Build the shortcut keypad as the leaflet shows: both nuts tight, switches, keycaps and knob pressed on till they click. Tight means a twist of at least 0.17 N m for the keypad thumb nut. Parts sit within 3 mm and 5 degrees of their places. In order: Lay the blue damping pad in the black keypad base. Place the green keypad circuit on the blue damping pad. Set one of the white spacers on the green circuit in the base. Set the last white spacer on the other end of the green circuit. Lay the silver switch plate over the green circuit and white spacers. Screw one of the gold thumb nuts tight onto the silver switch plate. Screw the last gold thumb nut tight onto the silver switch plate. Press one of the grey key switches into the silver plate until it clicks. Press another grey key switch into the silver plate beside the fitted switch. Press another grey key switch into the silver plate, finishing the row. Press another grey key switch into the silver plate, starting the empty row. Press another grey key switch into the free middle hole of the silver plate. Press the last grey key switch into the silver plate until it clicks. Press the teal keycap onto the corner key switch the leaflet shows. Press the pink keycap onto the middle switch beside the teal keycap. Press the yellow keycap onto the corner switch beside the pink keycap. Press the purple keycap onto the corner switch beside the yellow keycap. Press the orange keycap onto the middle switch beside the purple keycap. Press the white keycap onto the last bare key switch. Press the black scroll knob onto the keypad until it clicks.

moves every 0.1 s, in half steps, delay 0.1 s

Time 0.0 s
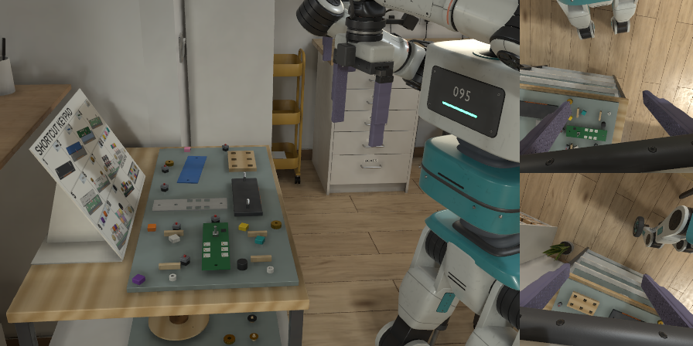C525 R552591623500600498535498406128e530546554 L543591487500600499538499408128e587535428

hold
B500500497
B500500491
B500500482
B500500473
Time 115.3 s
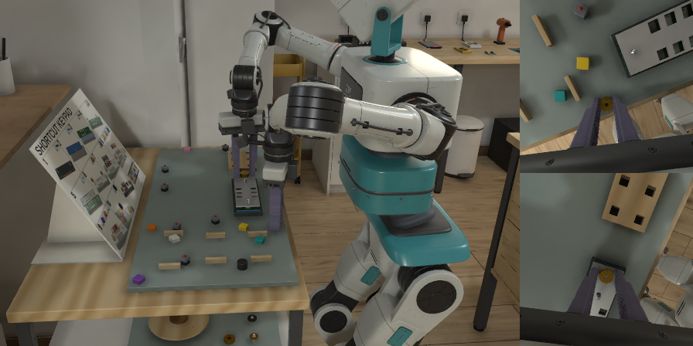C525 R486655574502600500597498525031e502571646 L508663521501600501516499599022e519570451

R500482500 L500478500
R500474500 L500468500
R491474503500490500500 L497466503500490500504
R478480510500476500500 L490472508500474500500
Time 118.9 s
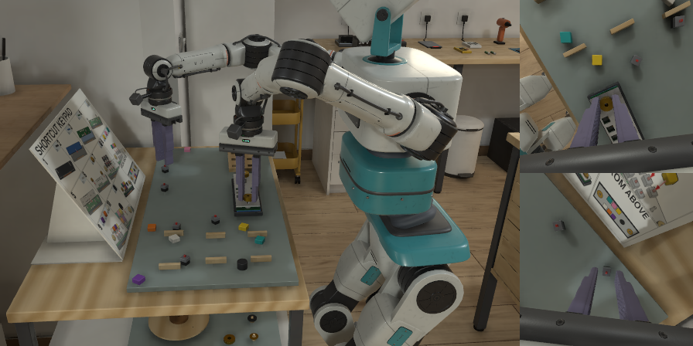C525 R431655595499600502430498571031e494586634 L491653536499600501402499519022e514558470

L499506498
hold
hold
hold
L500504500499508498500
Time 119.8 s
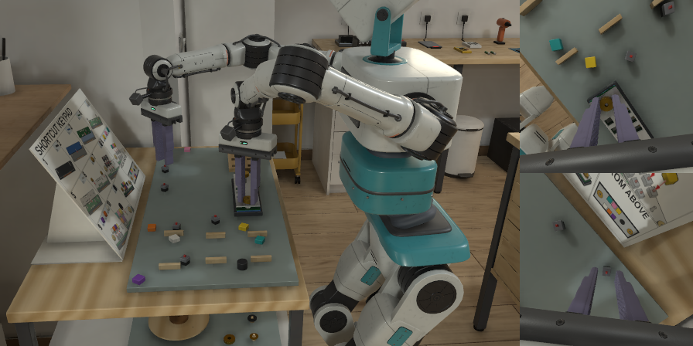C525 R431655595499600502430498571031e494586634 L490654536500600501409499542022e513561469

L498504501501618502500
L500504500500618500500e495520491
L500504500500618500500
L500504500500618500500
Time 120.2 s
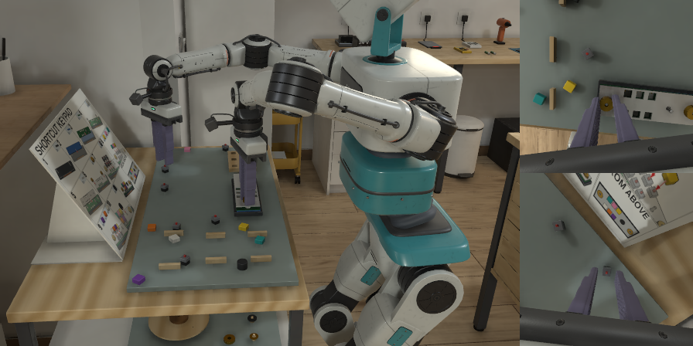C525 R431655595499600502430498571031e494586634 L491654536501600501475499597022e512566467

L500504500500618500500
L500504500500618500500
L500504500500618500500e496516495
L500504500500618500500
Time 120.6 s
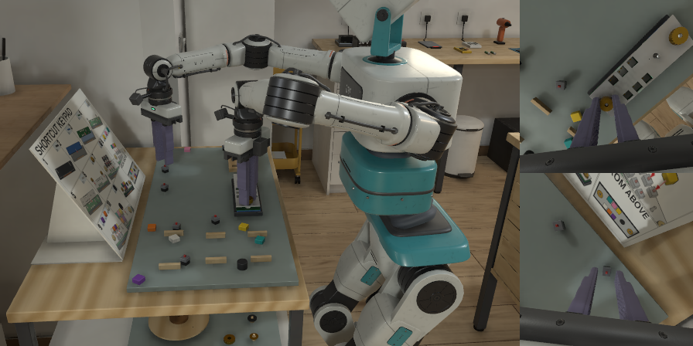C525 R431655595499600502430498571031e494586634 L491655536501600500560499580022e510571466

L502504499500618500500
L501504497500618500500
L501504497500618500500e499512496
L499504498500618500500
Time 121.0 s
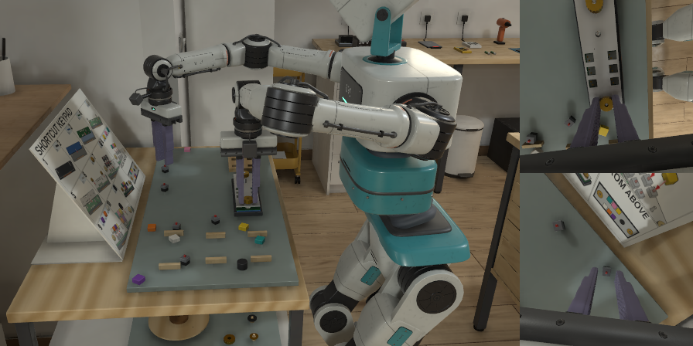C525 R431655595499600502430498571031e494586634 L491655536501600500600499502022e510575465

L499504498500620500500
L499502498500618500500
L499502498500618500500
L499502498500618500500e499512496
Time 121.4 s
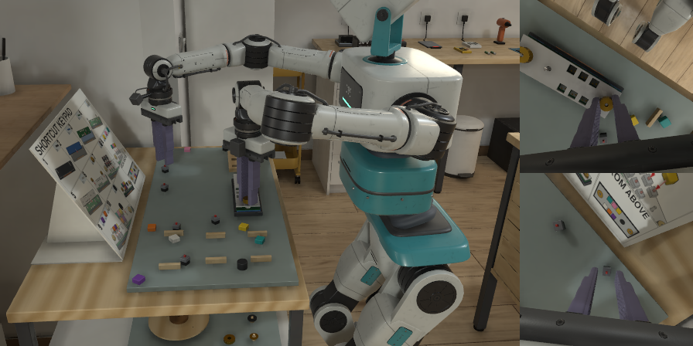C525 R431655595499600502430498571031e494586634 L491655535500600499564499423022e509578464

L499502498500618500500
L497502499500618500500
L497502499500616500500
L497502499500616500500e499508498
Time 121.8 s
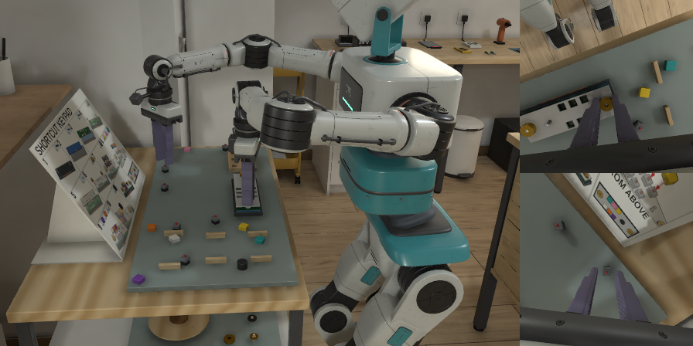C525 R431654595499600502430498571031e494586634 L490655535499600500490500401022e509581463

L497502499500610500500
L497502499500568500500
L497502499500522500500
hold
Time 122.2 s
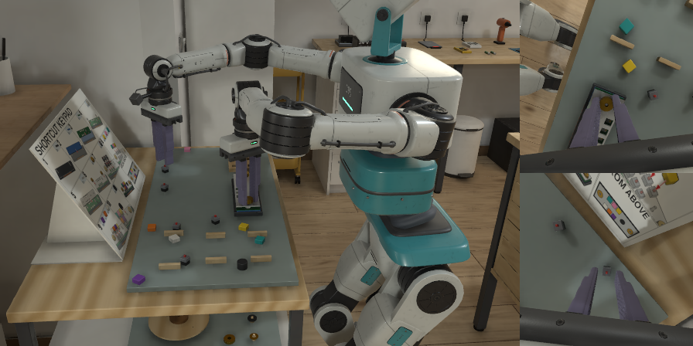C525 R431655595499600502430498571031e494586634 L490655536499600500420500440022e509583463

hold
L498504501500500500514
L498504501500500500509
hold
hold
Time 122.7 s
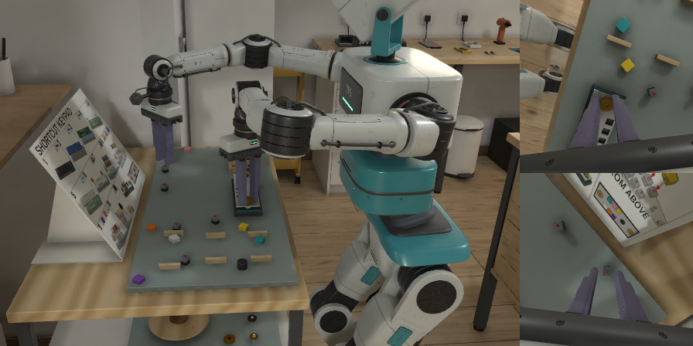C525 R431654595499600502430498571031e494586634 L490655536499600500417499444022e509583463

L500500500
hold
L500496500500494500500
L500494500500484500500
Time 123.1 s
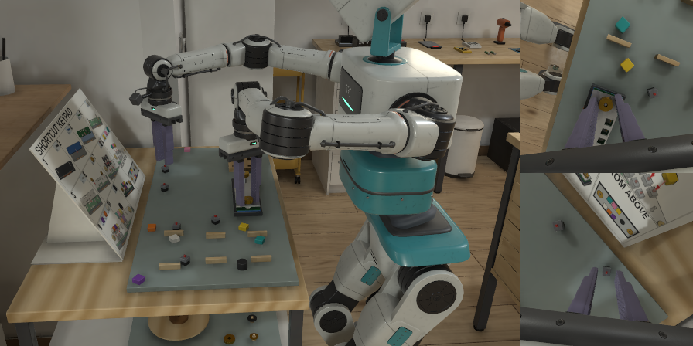C525 R431655595499600502430498571031e494586634 L490655536499600500418500443031e509583463

L501494502500458500500
L501496502500418500500e501486504
L500498500500390500500
L500500500500384500500
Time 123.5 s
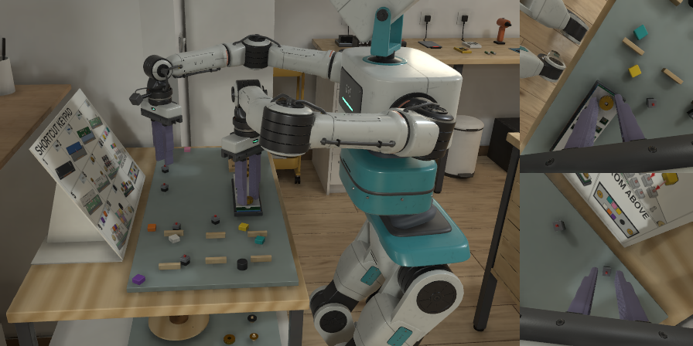C525 R431655595499600502430498571031e494586634 L490654536499600500442500418031e509581463

L500500500500384500500
L500500500500382500500e501484504
L500500500500382500500
L500500500500384500500
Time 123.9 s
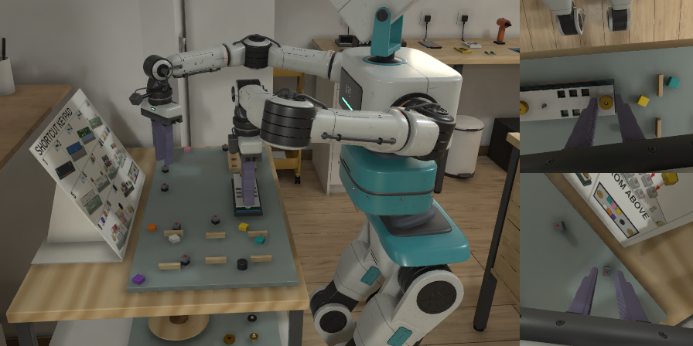C525 R431654595499600502430498571031e494586634 L490654535500600499528499404031e509579464

L500500500500384500500e503484503
L500500500500382500500
L500500500500382500500
L500500500500382500500
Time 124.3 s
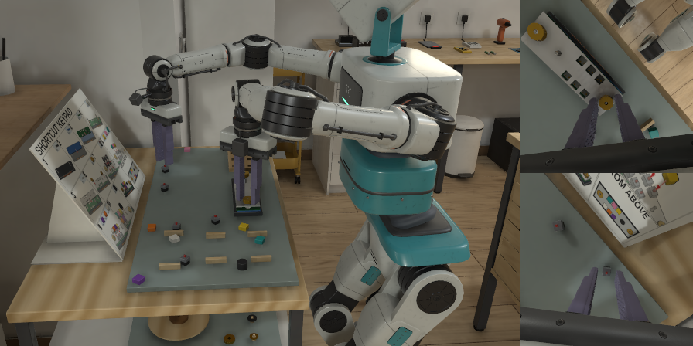C525 R431655595499600502430498571031e494586634 L491654535501600499593499462031e510575464

L500500500500382500500e505480502
L500500500501384502500
L500500500501384502500
L501500502500382500500
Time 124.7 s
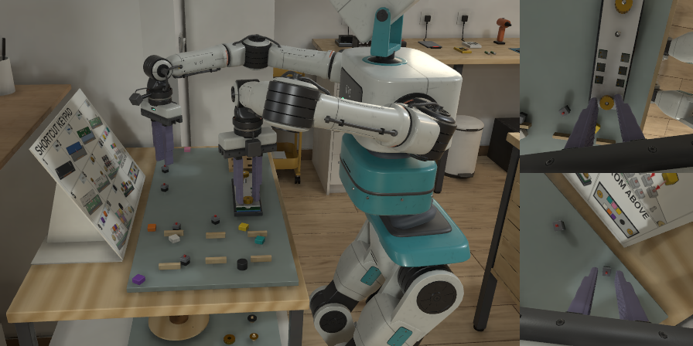C525 R431655595499600502430498571031e494586634 L491654535501600500587500549031e510572465

L500500500500382500500e505476509
L500500500500384500500
L500500500500384500500
L500500500500382500500
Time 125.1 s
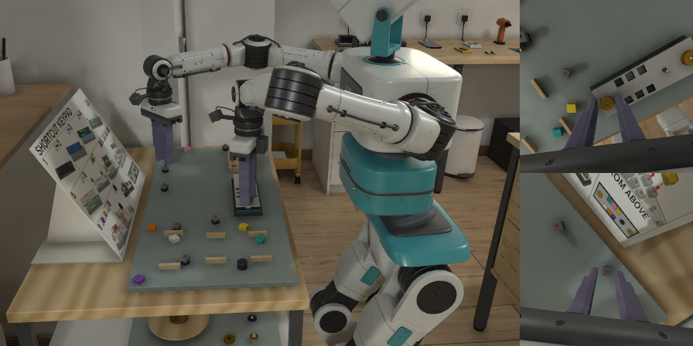C525 R431655595499600502430498571031e494586634 L491654536501600500526500596031e511567467

L500498500500382500500e508472510
L500500500500384500500
L500500500500384500500
L497500499500382500500
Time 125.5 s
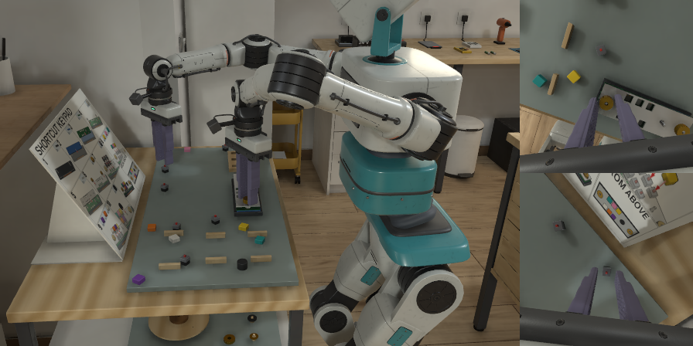C525 R431654595499600502430498571031e494586634 L491654536500600501441499581031e513562469

L500500500500410500500
L500500500500458500500
hold
hold
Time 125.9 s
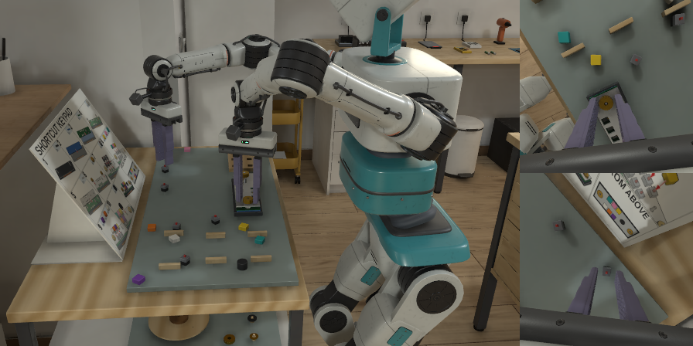C525 R431655595499600502430498571031e494586634 L490654536499600501402499519031e514558471

hold
L500498500500500500495
hold
L500500500
L500500500500500500495
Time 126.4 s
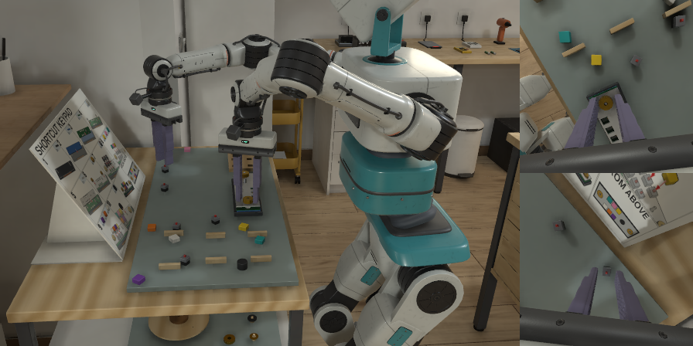C525 R431655595499600502430498571031e494586634 L490654536499600501402499519025e514558471

hold
L498500501500500500495
hold
L498500501500500500495
L498500501500506500500
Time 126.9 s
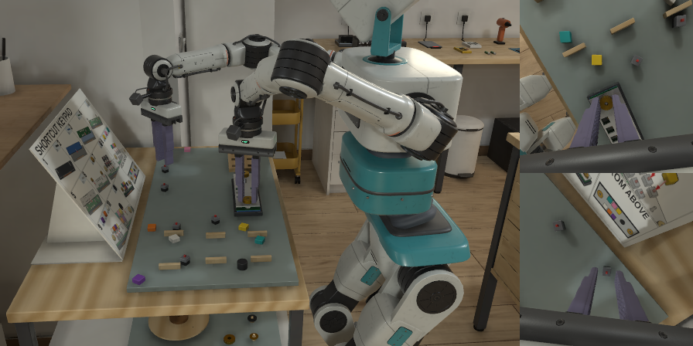C525 R431655595499600502430498571031e494586634 L490654536500600501402500519022e514558471

L500500500500514500500
L500500500500542500500
L500502500500584500500
L500502500500608500500e493520492
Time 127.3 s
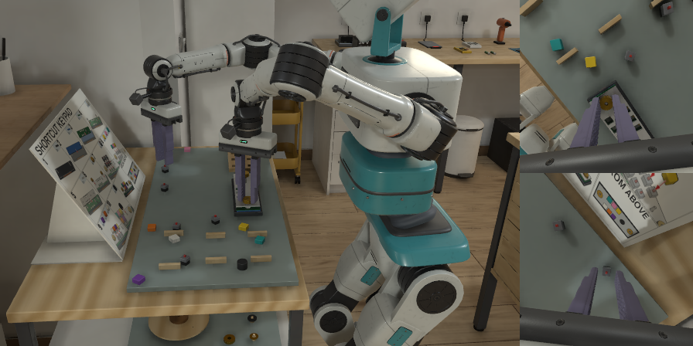C525 R431655595499600502430498571031e494586634 L491654536500600501409500542022e514559470

L500502500500616500500
L500502500500618500500
L500502500500618500500
L500502500500616500500
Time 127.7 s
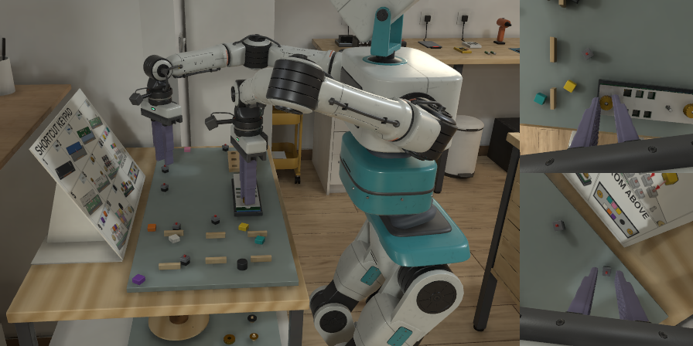C525 R431655595499600502430498571031e494586634 L491654536500600501476500597022e512565468

L500502500500616500500e495520491
L500502500500618500500
L500502500500618500500
L500502500500618500500
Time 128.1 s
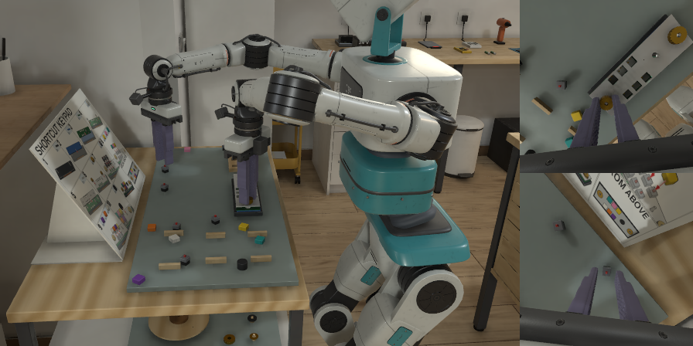C525 R431655595499600502430498571031e494586634 L491654536501600500561500579022e511570466

L500500500500618500500e498514494
L500500500500616500500
L500502500500616500500
L500502500500618500500
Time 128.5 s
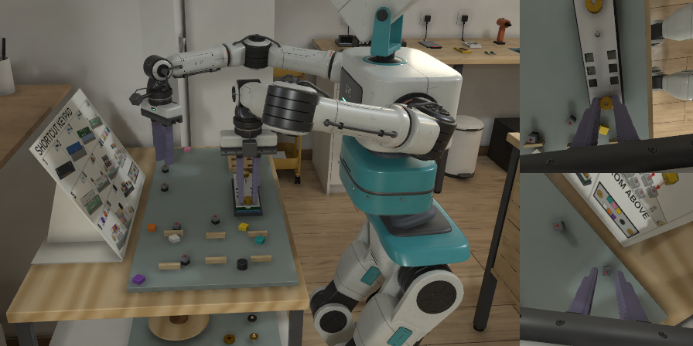C525 R431655595499600502430498571031e494586634 L491654535500600499600500502022e510574465

L499502498500618500500e499512496
L499502498500616500500
L499502498500616500500
L499502498500618500500
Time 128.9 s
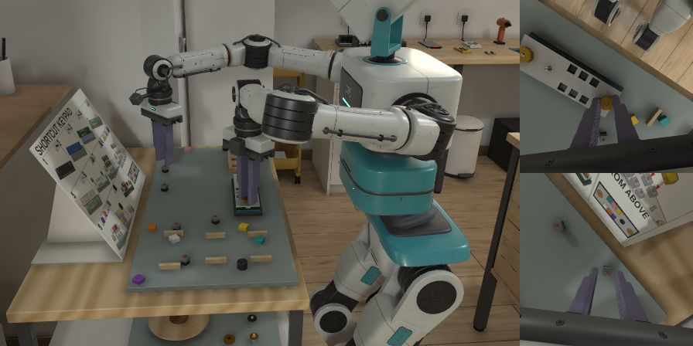C525 R431655595499600502430498571031e494586634 L491654535500600499564500423022e509577464

L499502498500618500500
L499502498500618500500e498508501
L500502500500618500500
L500502500500616500500
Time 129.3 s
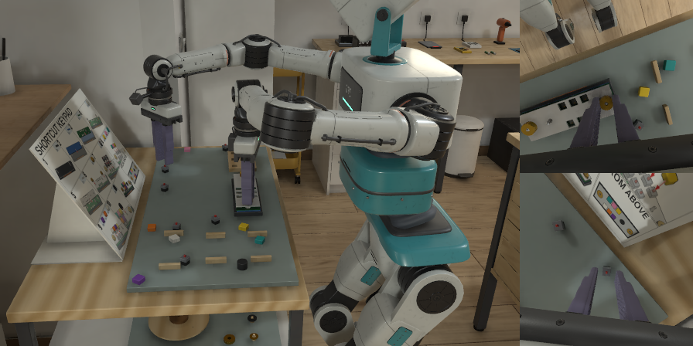C525 R431654595499600502430498571031e494586634 L490654535500600500478500402022e509580463

L500502500500616500500
L500502500500590500500
L500502500500544500500
hold
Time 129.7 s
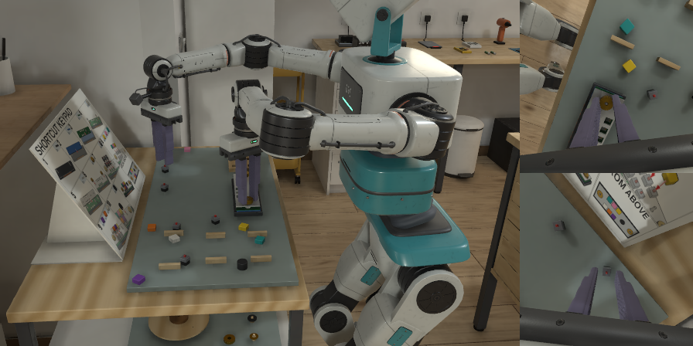C525 R431655595499600502430498571031e494586634 L490654536500600500419500442022e509583463

hold
L500502500500500500515
L500502500500500500509
hold
hold
